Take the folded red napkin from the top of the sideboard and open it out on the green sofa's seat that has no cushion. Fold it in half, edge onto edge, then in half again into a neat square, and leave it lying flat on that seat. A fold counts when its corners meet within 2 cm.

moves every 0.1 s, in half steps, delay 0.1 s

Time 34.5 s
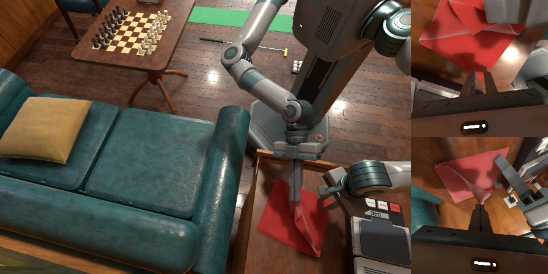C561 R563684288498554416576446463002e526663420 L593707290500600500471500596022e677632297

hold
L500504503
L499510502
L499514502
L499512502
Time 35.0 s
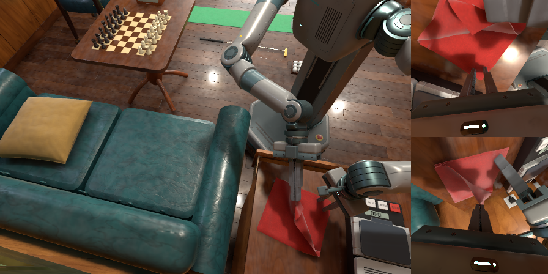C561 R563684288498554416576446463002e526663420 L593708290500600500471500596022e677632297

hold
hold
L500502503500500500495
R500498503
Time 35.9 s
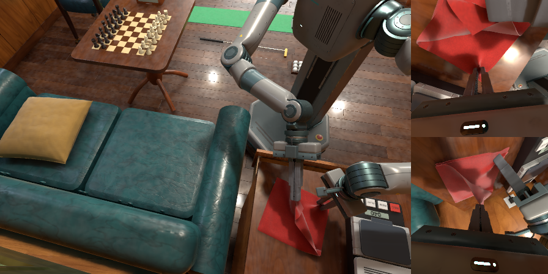C561 R563684288498554416576446463002e526663420 L593709290500600500471500596010e677632297

hold
L502502504500500500495
hold
L500500503
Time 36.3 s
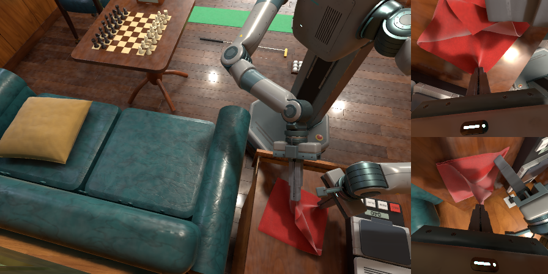C561 R563684288498554416576446463002e526663420 L593709290500600500471500596002e677632297

L500492503
L500480503
L500458503
L502442504
L502448504
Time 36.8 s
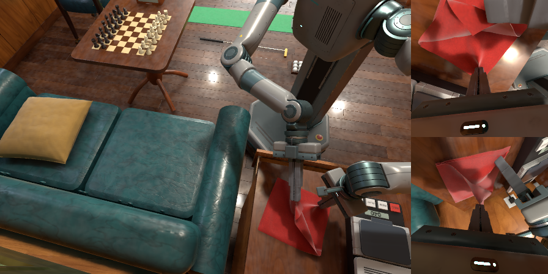C561 R563684288498554416576446463002e526663420 L593706290500600500471500596002e677631297

hold
hold
hold
hold
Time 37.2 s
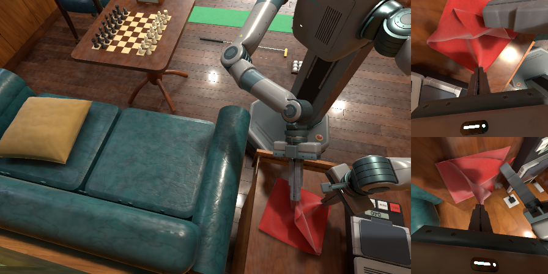C561 R563684288498554416576446463002e526663420 L593701290500600500471500596002e677631297

hold
hold
R487480513499504492500 L499476504499498502500
R470462524497508485500 L495452509499494502500
R446436541496514473500 L491416514497490503500
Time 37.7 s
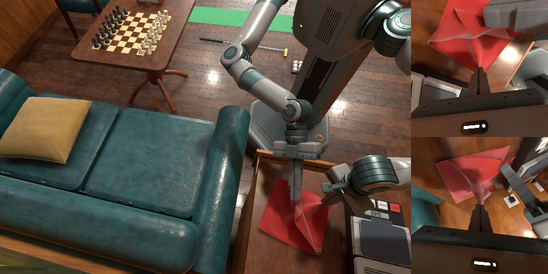C561 R562682289498554416574444462002e525663421 L593698290500600500470500595002e678630297

R427418554495520465500e449506543 L486388520498486506500e493474496
R415404562492522460500e447508549 L484372523498484506500
R411398564492524457500e448508550 L485364524498482506500
R410396566492526457500e449502549 L485362524498482506500
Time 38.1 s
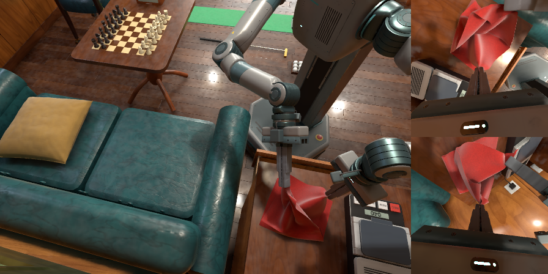C561 R550669298499551414556429457002e516664428 L590680293496600498462500593002e677626297

R410396566492526457500e453498544 L485362524498482506500
R409396563492526457500e459496541 L484366523496482507500
R409398560490528458500e465496536 L481372523496484507500
R414404551489530460500 L474382525495488509500
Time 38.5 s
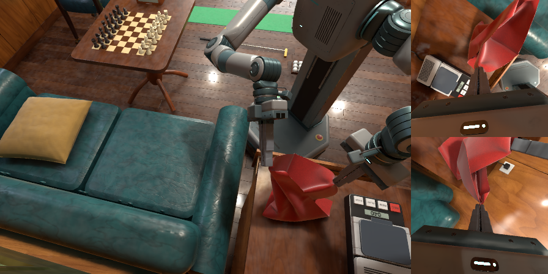C561 R535653308499548412531417455002e509663435 L588659296493600496453500588002e672621295

R415410544486532463500 L467394527494494511500
R418416536485534464500 L461402528493498512500
R418418534484536466500 L459408528491500514500e455464494
R418418534484538469500 L456408528493500515500e457460496
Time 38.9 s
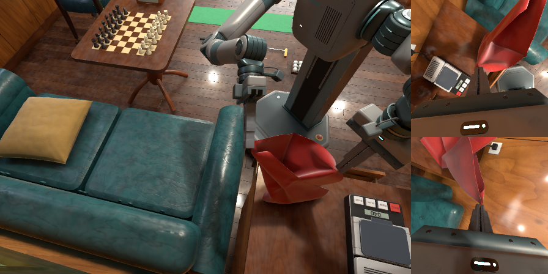C561 R520638314491541409502409458002e506663438 L581641301486599491451500587002e665617294

R420418535484538469500 L457408530493500515500e462448499
R420418535484538469500 L457408530493500515500e466438503
R420418535484538466500 L457408530491500514500e469432506
R420420535484538466500 L457408530491500514500e470430509
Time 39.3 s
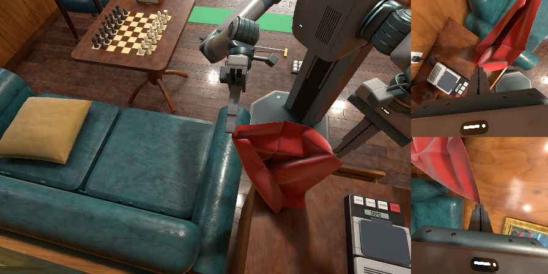C561 R509627319481537409481408466002e505661438 L575629304479597488451500587002e659607294

R417422535484538466500 L455410530493500515500e471434510
R410432537484538469500 L445422530493500515500e461442509
R400446540483538470500e479474513 L428438531493500515500e447452508
R382470543482538472500e472490531 L403466536491500514500
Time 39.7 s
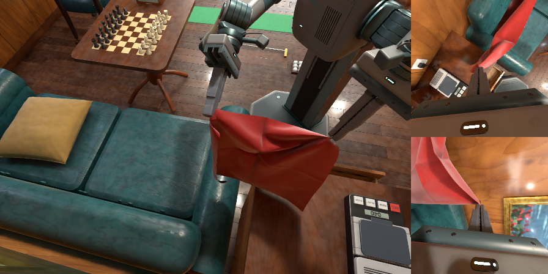C561 R495616324469534411459411480002e504658437 L567616309472595484451500587002e653597296

R364494546480538473500e474508538 L377492539493500512500
R354512548479538475500 L362510542494502511500
R348520549479538475500e480526543 L354518543494502511500
R350522550479538475500e475516546 L352520541495502512500
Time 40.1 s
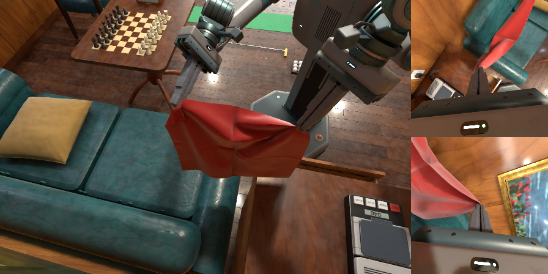C561 R473616331456530416444417499002e500659443 L546616314467592481452500587002e637593297

R349520552478538477500e475510547 L354522543495502512500
R350520553478538477500e469498550 L352522544494502513500
R352520551478536477500e472494544 L354520543493502512500
R358516544481534479500e467478543 L359516536494502511500
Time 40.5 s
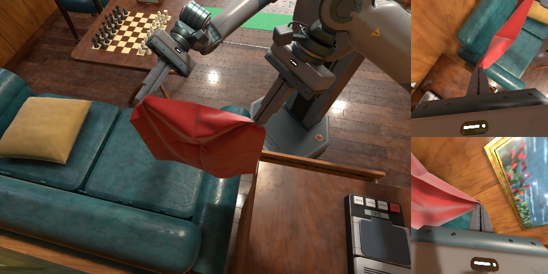C561 R449620338443528423436426521002e496660451 L523620321461590479452500588002e619592300

R368510534483528483500e474474528 L368512528494502511500
R376502525485524487500e479466516 L379506517495502509500
R384496518486522491500e484462507 L387502511495502509500
R388494514487520494500e485458506 L393498508495502509500
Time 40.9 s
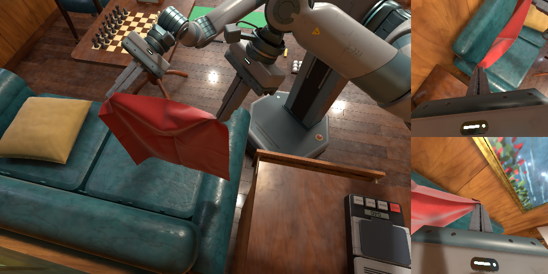C561 R426621343434526430434435538002e492655455 L500622324457588477453500589002e604592306

R390494513488518495500e485450503 L394500506495502509500e417516538
R392496512488518495500e486446499 L394498506495502509500
R392494512488518495500e489442491 L392500505495502509500
R390494511488518495500e496438483 L392498505495502509500
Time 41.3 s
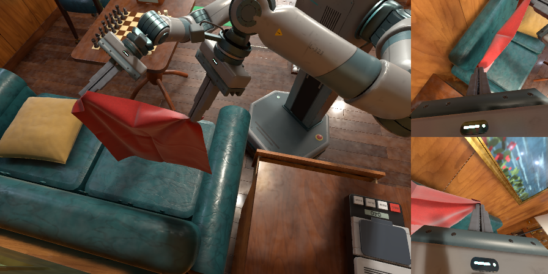C561 R408621344428524435437440548002e489647455 L483622325454585476455500589002e591593312

R395492512488518495500e500436474 L397498506495502509500
R409494510490514497500e503440471 L411496504496502507500
R428494508493512496500e506442474 L429498504498502506500
R456496506 L456498503
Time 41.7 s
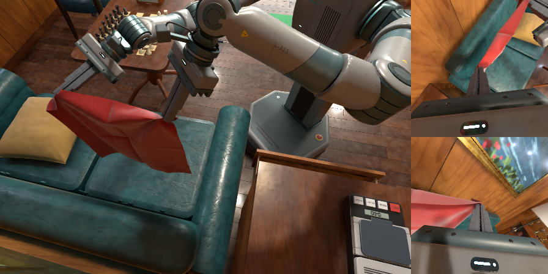C561 R394621345424523440439443556002e489638453 L470622325451584476455500590002e581593320

hold
hold
L502498501499500502500
L502498501
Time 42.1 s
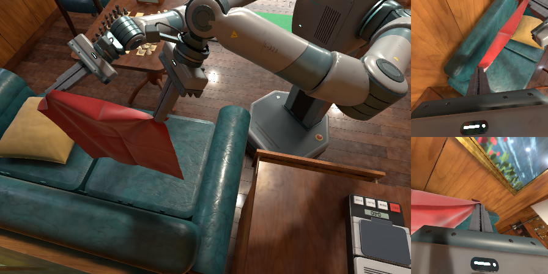C561 R392620345423523441440444557002e489635452 L467622325450583475456500590002e579594321

hold
hold
hold
R506498502
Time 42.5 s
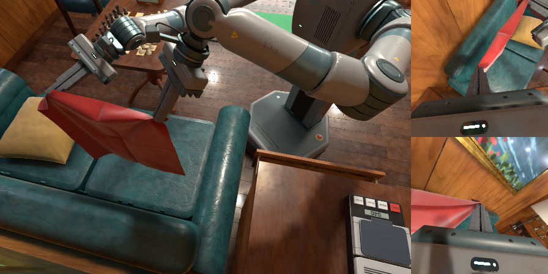C561 R392621345423523441440444557002e489635452 L467622325450583475456500590002e579594321

hold
hold
hold
hold
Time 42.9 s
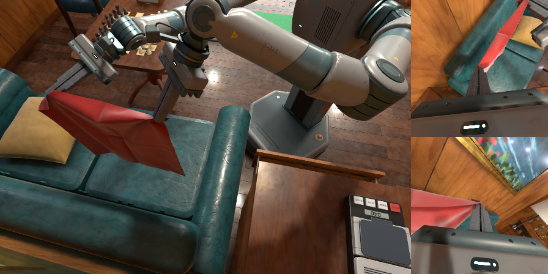C561 R392621345423523441440444557002e489635452 L467622325450583475456500590002e579594321

hold
hold
R503500503 L503500503
R503506503e504506493 L503506503e493512505
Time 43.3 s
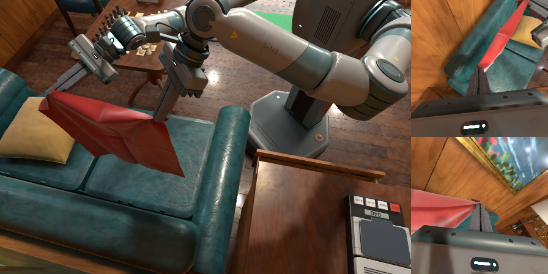C561 R392621345423523441440444557002e489635452 L467622325450583475456500590002e579594321

R502516501e504516493 L502516501e493522505
R502526501e504526493 L502528501e492534506
R502538501e504536493 L500538503e493544505
R503548503e502548494 L502548501e492554504
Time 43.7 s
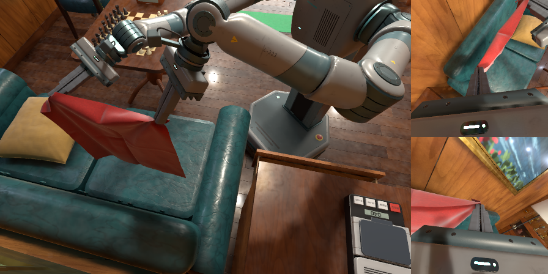C561 R392626345423523441440444557002e489639451 L467627325450583475456500590002e579598321

R502558504e504558495 L503558503e493564502
R502568504e504566495 L503568503e494572501
R503570503e504568495 L503572503e494574501
R503568503e504566495 L502568501e493572502
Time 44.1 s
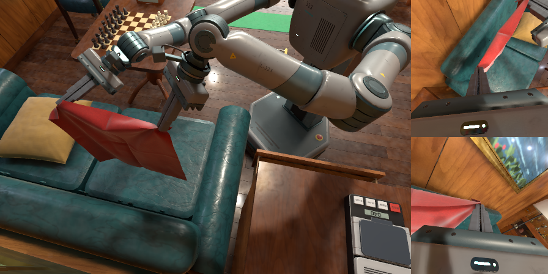C561 R392637345423523441440444557002e489649452 L467638325450583475456500590002e579608321

R503562503e502562494 L502562501e495568503
R503560503e502560494 L502560501e495566503
R503560503e502560494 L502560501e493566505
R502560501e504560493 L502560501e493566505
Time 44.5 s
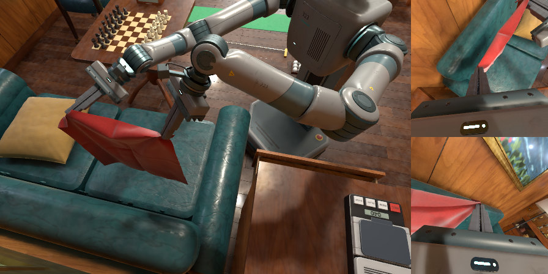C561 R392646345423523441440444557002e489659452 L467647325450583475456500590002e579618321

R502560501e504560493 L502560501e493566505
R502560501e504560493 L503560503e495566503
R503558503e502560494 L503560503e495566503
R503560503e502560494 L503560503e495566503
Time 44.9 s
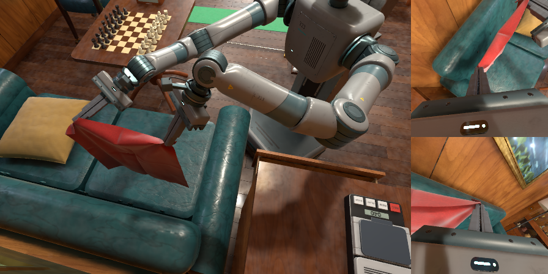C561 R392657345423523441440444557002e489669452 L467658325450583475456500590002e579628321

R503560503e502560494 L502560501e493566505
R503560503e502560494 L502560501e493566505
R503562503e502562494 L502562501e493568502
R503558503e502558494 L502558504e495564503
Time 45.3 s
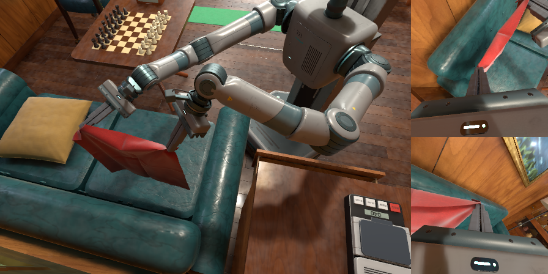C561 R392666345423523441440444557002e489679452 L467667325450583475456500590002e579638321

R502558501e502558494 L503560503e495566503
R502558501e502558494 L502560501e495566503
R502558501e502560494 L502560501e495566503
R503560503e502562494 L502560501e495566503
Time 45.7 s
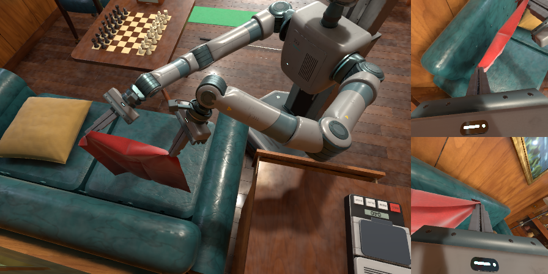C561 R392675345423523441440444557002e489689452 L467677325450583475456500590002e579648321

R503560503e502562494 L502560501e495566503
R503558503e502560494 L502558501e495566503
R500556503e502558494 L502558501e493564505
R500552503e502556494 L502552501e493562505
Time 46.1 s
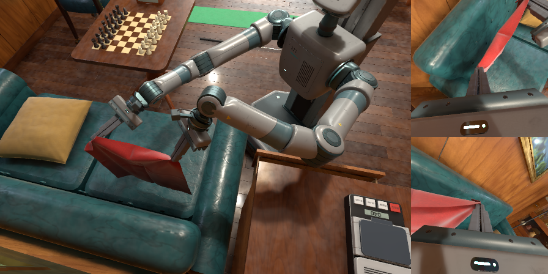C561 R392686345423523441440444557002e489699452 L467688325450583475456500590002e579657321

R502544501e502550494 L502544501e492556506
R503534503 L503534503e493544505
R503522503 L502522504e493530505
hold
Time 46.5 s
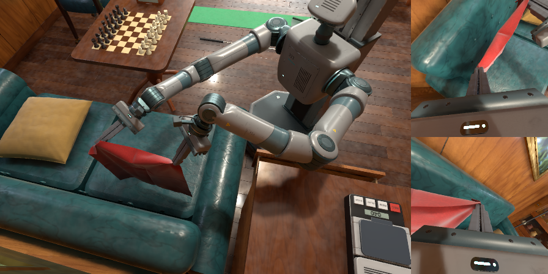C561 R392691345423523441440444557002e489706451 L467693325450583475456500590002e579664321

L502504501
hold
R502500501
hold
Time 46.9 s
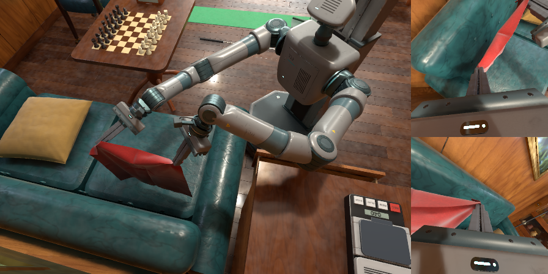C561 R392692345423523441440444557002e489706451 L467694325450583475456500590002e579665321

hold
hold
hold
hold
hold
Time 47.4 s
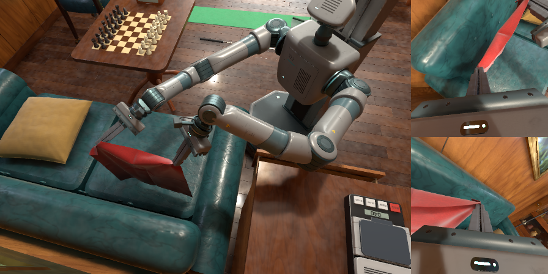C561 R392692345423523441440444557002e489706451 L467694325450583475456500590002e579665321

hold
R503510513500502500500e494504511 L504510511501500498500
R504524524501504498500e488512524 L508524522
R504548539502506494500e479516545 L514546540501500496500
R506566552505508491500e474518559 L518564554502500494500
R508578566504512485500e473518571 L521574569504498493500
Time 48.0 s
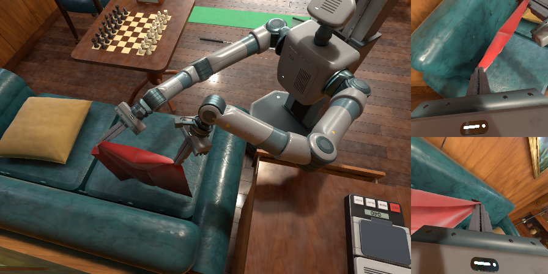C561 R392698350421525443440445558002e486709458 L469700330451584476456500590002e579668320

R512584577504514483500 L522582577505498491500
R517588586501516477500 L524586587505498491500
R520590592500518474500 L525588593506498489500
R524590597497522472500 L525590598506498489500
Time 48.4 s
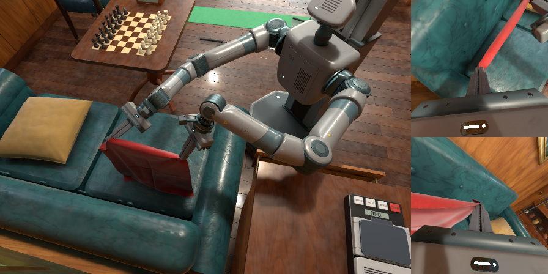C561 R394712362420534450440450563002e483715470 L472713343455586477455500589002e576673321

R522590599497522472500 L527590600506498489500
R524590600497522472500e491534568 L527590600506498489500e468538523
R522590599497522472500e493530572 L527590600506498489500
R524590600497524472500e494526567 L527588600507498488500
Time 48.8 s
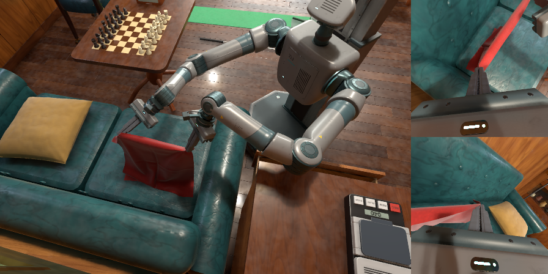C561 R398725376421544457441459569002e481722481 L475726357459589479454500589002e571679324

R524592600497524472500 L527590600506498487500
R524592600496524473500 L527590600506498487500
R522590599495522475500 L527592600506498487500
R524592597492522478500 L526592597510496485500
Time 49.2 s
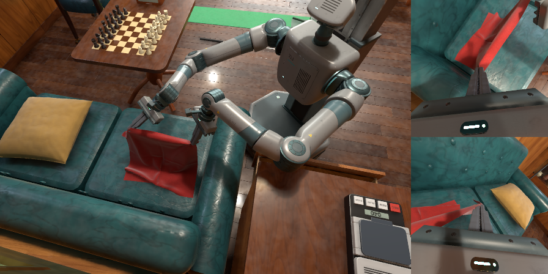C561 R402741393424555467445471578002e481728492 L479742374466592482453500588002e565686330

R522594596491522482500 L526594594511496483500
R522594596489522485500 L526596594511496480500e458556551
R521594595486522489500 L526596594511496480500
R519594596488522490500 L526596594512496479500
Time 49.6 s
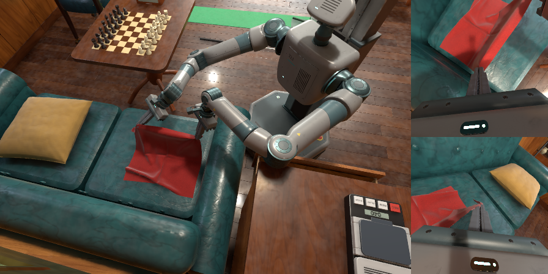C561 R406756408425560472452480585002e484737504 L483757389475596486451500587002e558694337

R519594596488522490500 L526596594512496479500
R519594596488522490500 L526598594512496479500
R498486483502496501500 L499502494500498500500
hold
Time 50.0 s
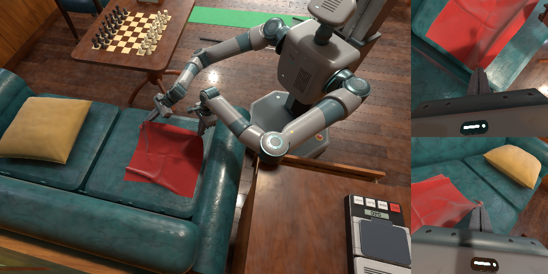C561 R409770421426562475459488590002e489744515 L484761394478597488450499587002e557697340

R487434440508488506500
R495476478 L504502498
hold
R498494496 L500500500500500500500
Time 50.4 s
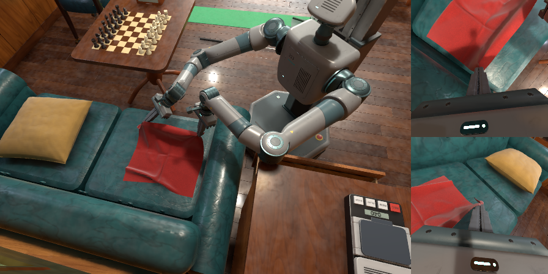C561 R408762414426561473455484588002e486741509 L483761394478597488449499586002e556697340

Le499488502
Re500500497 L502500501e499478502
L503498500e499472502
Le502478501
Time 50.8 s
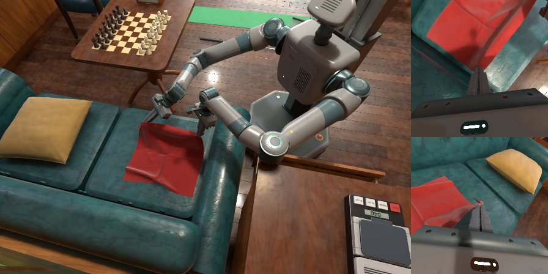C561 R407762413426561473454484587002e486741509 L483761394478597488450499586002e556694340

hold
hold
hold
L503498500
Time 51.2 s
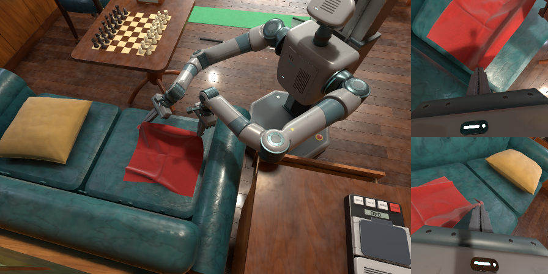C561 R407762413426561473454484587002e486741509 L483761394478597488450499586002e556692340

hold
hold
Le500472503
Le499448507
Le500424513
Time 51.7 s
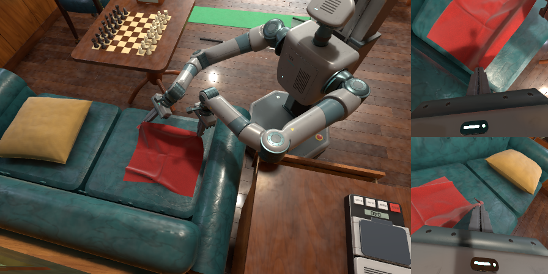C561 R407762413426561473454484587002e486741509 L483761394478597488450499586002e556689340

Le500416518
Le499418523
Le501418527
Le499440523
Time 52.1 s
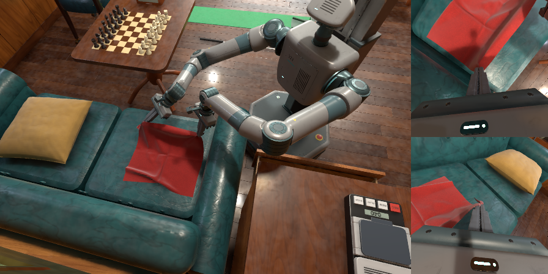C561 R407762413426561473454484587002e486741509 L483761394478597488450500586002e557676343

hold
hold
hold
hold
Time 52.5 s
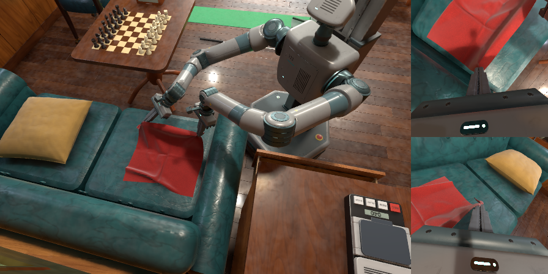C561 R407762413426561473454484587002e486741509 L483761394478597488450499586002e557671345

R506512515498504499528 L507516516503500497500
R509530533495508496500 L513536534504500493500
R513556560492514494500 L520566561507498485500
R517574576491518492500 L526586578510498482500e461562548
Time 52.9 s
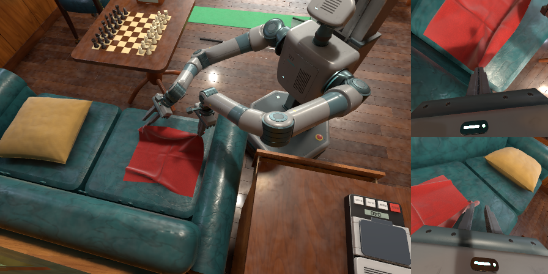C561 R408766417426562474457486589030e487743512 L485766398481598489449500586002e554674347

R520584589489522491500 L530596589512496479500
R522584590488520493500 L530594592512498479500
R521572587488518493500 L528582588512498482500
R519562581488514495500 L524568582511500483500
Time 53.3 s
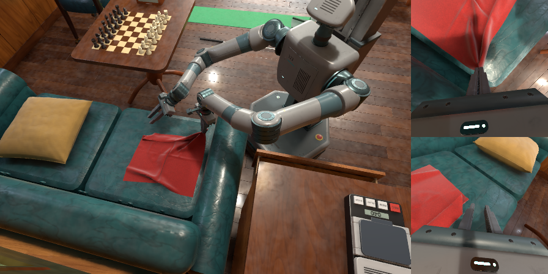C561 R411779431426564478467494594030e493750524 L489781412493600495448501585002e548685356

R517550571490512497500 L520556573510500488500
R512544564491508498500 L518544564508500491500
R508532550494506498500 L515534551
R502522538 L512522536
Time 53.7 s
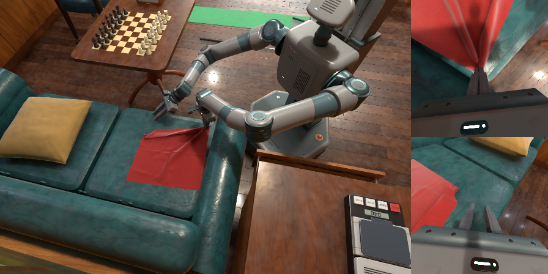C561 R413787442426564479472499596030e498753533 L492789423499600500448500585002e545693362

R501510521
R501504511
hold
hold
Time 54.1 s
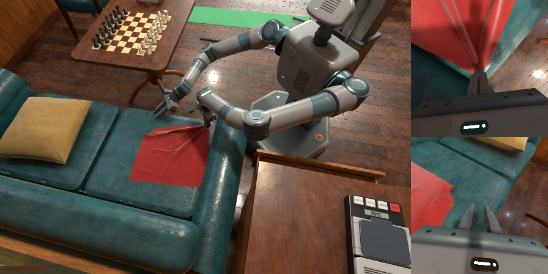C561 R413789445426564479473500596030e499753536 L492791425499600500448500585002e545694364

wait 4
R500496497 L503498497
hold
hold
R501498498
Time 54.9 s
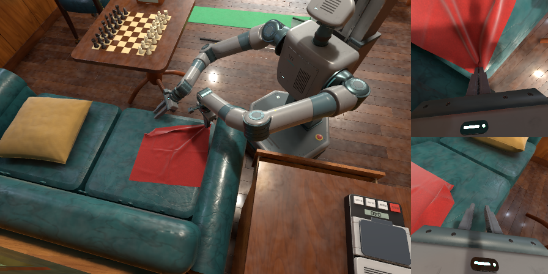C561 R413789445426564479473500596030e499753535 L493791425500600500448500585002e545694363

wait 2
R499490494501504496500
R496482486502512491497
R492470475503520484500
R491460464502528478500
